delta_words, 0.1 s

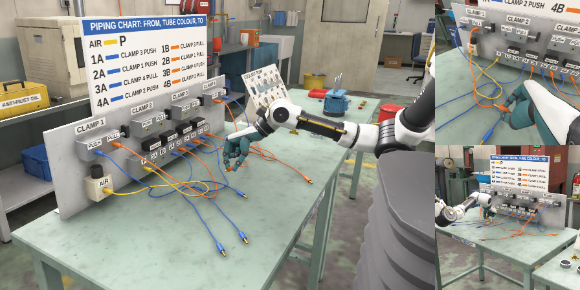R 46 453 925, -25 88 -40, -85 0 52, 0, tips 16 36 124, 16 58 125, 7 45 63, -10 43 56, -22 42 51. Base. Camera 528, 0 38 92, 100 -1 0

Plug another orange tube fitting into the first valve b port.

R left 5 up 2 away 5 cw 9 close 1t501511497i502489496m500500500r500500500l500500500 B500500500
